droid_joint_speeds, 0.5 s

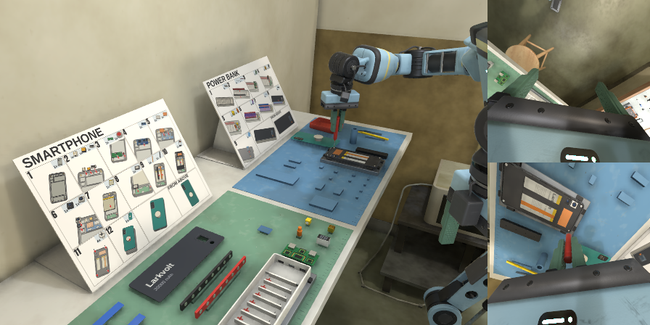R joints 69 66 -50 111 -105 96 -70, 436 -379 921, 0 0 -100, 95 32 0, 11. L joints 124 93 -90 138 -80 100 -119, 290 389 1041, 0 0 -100, -25 97 0, 110. Torso joints 453. Base. Camera 530 855 1418, 15 -87 -46, -98 -17 0

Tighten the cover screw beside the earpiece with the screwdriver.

[0.07, 0.02, -0.09, 0.00, 0.02, -0.03, -1.97, 0.94, 0.00, 0.00, 0.00, 0.00, 0.00, 0.00, 0.00, 0.00, 0.000, 0.000, 0.000, 0.000]
